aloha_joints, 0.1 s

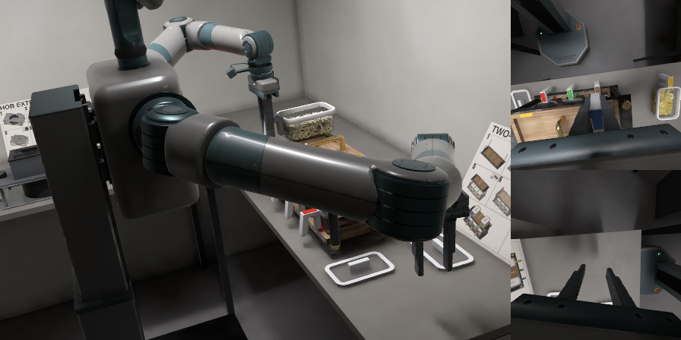R joints 82 57 -96 111 -99 80 -22, 547 -329 127, 0 0 -100, -97 22 0, 50. L joints 105 66 -102 135 95 -86 -111, 428 313 264, 0 0 -100, -1 100 0, 22. Torso joints 779. Base. Camera -51 -1194 820, 25 89 -39, 94 -32 -12
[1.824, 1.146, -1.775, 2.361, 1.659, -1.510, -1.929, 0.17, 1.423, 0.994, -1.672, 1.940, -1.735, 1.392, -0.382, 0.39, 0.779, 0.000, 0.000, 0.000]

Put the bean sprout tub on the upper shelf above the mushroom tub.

[1.799, 1.159, -1.786, 2.374, 1.619, -1.493, -1.927, 0.09, 1.423, 0.994, -1.672, 1.939, -1.735, 1.392, -0.382, 0.39, 0.779, 0.000, 0.000, 0.000]
